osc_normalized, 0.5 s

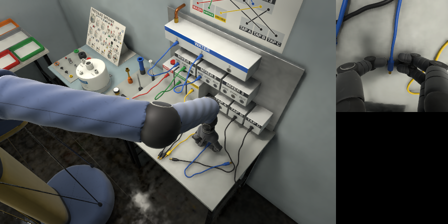R 769 -577 806, 7 1 -100, -20 98 0, 24, tips 0 -24 158, 15 23 160, -15 23 160. Base. Camera 254 -969 1961, 35 49 -80, 76 -64 -6

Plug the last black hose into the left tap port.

[-0.002, 0.001, 0.175, 0.000, 0.000, 0.000, 0.69, 0.000, 0.000, 0.000, 0.000, 0.000, 0.000, 0.000, 0.000, 0.000, 0.000, 0.000, 0.000]
